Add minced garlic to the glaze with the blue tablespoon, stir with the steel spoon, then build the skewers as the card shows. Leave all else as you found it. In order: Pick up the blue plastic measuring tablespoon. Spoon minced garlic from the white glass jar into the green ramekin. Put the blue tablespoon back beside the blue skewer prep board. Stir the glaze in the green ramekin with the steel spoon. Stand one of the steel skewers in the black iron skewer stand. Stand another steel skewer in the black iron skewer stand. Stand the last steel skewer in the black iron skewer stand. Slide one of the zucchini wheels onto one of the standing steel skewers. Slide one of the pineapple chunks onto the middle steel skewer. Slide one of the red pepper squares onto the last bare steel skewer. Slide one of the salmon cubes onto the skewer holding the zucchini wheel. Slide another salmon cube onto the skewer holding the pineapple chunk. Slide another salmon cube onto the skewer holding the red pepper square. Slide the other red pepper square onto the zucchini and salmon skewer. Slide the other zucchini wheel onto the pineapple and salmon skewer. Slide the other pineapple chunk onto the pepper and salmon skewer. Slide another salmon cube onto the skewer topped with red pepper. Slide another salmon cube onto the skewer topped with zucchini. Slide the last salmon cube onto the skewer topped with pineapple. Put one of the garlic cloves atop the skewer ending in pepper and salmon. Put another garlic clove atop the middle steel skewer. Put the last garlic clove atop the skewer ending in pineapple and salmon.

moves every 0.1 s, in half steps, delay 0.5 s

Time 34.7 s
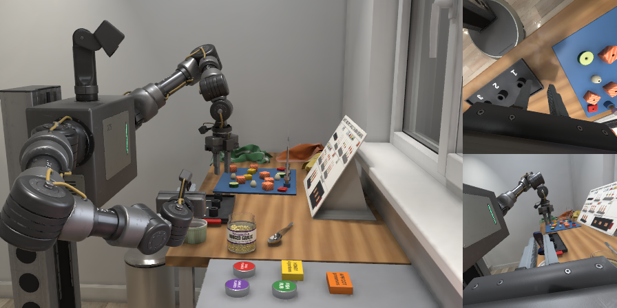C513 R473593554508504600600501492015e421567443 L493612657500600500579500562032e478518712

R555522559484542565500
R557526556493546567500
R559526554496550567500
R557526556496550567500
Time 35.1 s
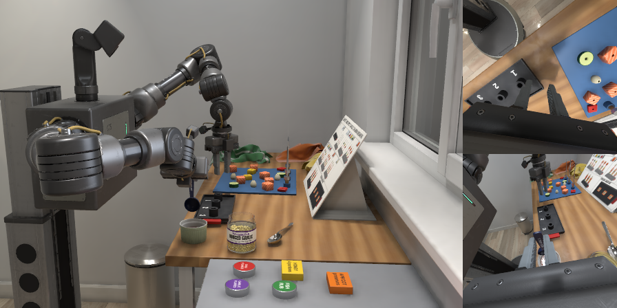C513 R474589565506557582599504490015e441542455 L493612657500600500579500562032e478518712

R556530558493550567500e566512571
R556536555492548566500e562518573
R554540553489550566500e558522574
R554542551487550565500
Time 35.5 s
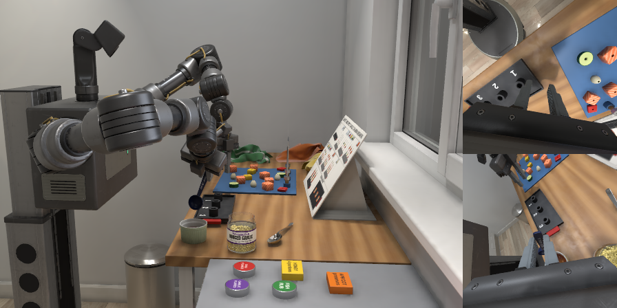C513 R486594577499568574581544461015e460539470 L493612657500600500579500562032e478518712

R554540551486552564500
R554540553484552562500
R554540553481552563500
R554540553481550563500
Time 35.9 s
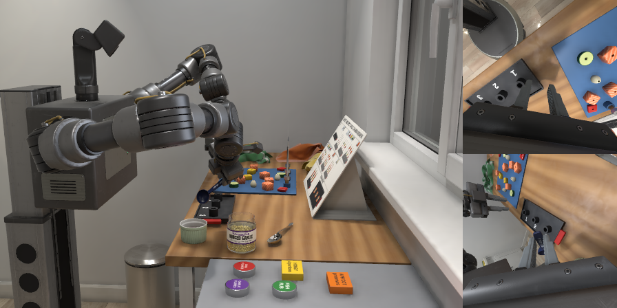C513 R498601589491569571534569437015e473543485 L493612657500600500579500562032e478518712

R554540553480552561500
R553540552478552560500
R553540552476552560500
R551542551475550558500
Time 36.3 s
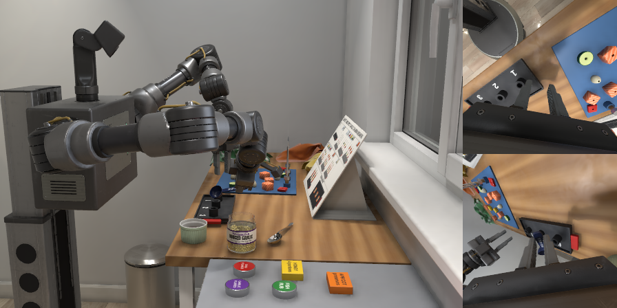C513 R508608598485571569483567427015e481548498 L493612657500600500579500562032e478518712

R541550542480540546500
R529556527487528531500
R515554513493514515500
R506542502
